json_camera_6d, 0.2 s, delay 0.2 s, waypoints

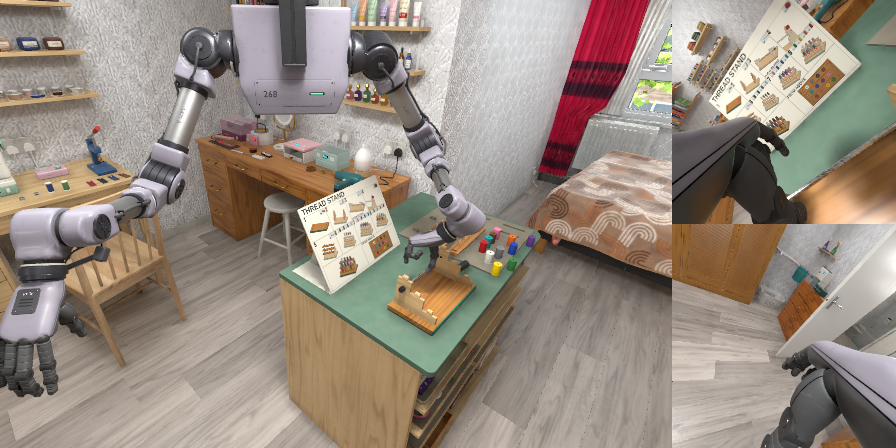R -468 230 595, -2 87 49, 13 49 -86, 96, tips 15 -12 123, 26 105 124, 5 106 125, -16 106 122, -40 102 103. L 252 128 1077, -18 93 33, 80 33 -49, 41, tips 15 -8 124, 24 -84 126, 5 -44 74, -11 -40 66, -27 -38 59. Base. Camera 1510, 2 -87 -49
{"right": {"position": [-0.468, 0.230, 0.595], "rotation": [0.992, -0.051, 0.119, 0.129, 0.492, -0.861], "gripper": 0.096, "thumb": [0.015, -0.012, 0.123], "index": [0.026, 0.105, 0.124], "middle": [0.005, 0.106, 0.125], "ring": [-0.016, 0.106, 0.122], "little": [-0.040, 0.102, 0.103]}, "left": {"position": [0.252, 0.128, 1.077], "rotation": [0.566, -0.172, 0.806, 0.803, 0.334, -0.493], "gripper": 0.041, "thumb": [0.015, -0.008, 0.124], "index": [0.024, -0.084, 0.126], "middle": [0.005, -0.044, 0.074], "ring": [-0.011, -0.040, 0.066], "little": [-0.027, -0.038, 0.059]}, "base": [0.000, 0.000, 0.000]}

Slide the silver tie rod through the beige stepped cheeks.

{"right": {"position": [-0.469, 0.231, 0.594], "rotation": [0.992, -0.049, 0.120, 0.129, 0.492, -0.861], "gripper": 0.096, "thumb": [0.015, -0.012, 0.123], "index": [0.026, 0.105, 0.124], "middle": [0.005, 0.106, 0.125], "ring": [-0.016, 0.106, 0.122], "little": [-0.040, 0.102, 0.103]}, "left": {"position": [0.259, 0.126, 1.090], "rotation": [0.567, -0.174, 0.805, 0.804, 0.328, -0.496], "gripper": 0.041, "thumb": [0.015, -0.008, 0.124], "index": [0.024, -0.084, 0.126], "middle": [0.005, -0.044, 0.074], "ring": [-0.011, -0.040, 0.066], "little": [-0.027, -0.038, 0.059]}, "base": [0.000, 0.000, 0.000]}
